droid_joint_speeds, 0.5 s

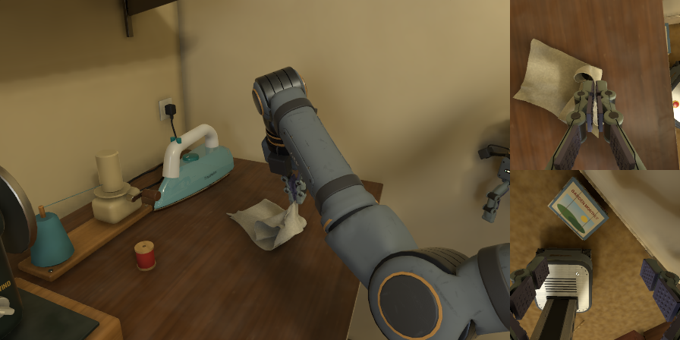R joints 25 0 90 0 -115 0, 532 -217 -21, 0 0 -100, 0 -100 0, 106. L joints 37 25 83 44 -104 -47, 612 298 92, 27 -33 -91, -78 -62 -1, 2. Torso joints 593. Camera 76 600 406, 85 -34 -40, -37 -93 1

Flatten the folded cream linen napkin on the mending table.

[0.00, 0.00, 0.01, 0.00, 0.00, 0.00, 0.00, 0.27, -0.09, -0.68, -0.12, 0.45, -0.30, 0.96, 0.000]
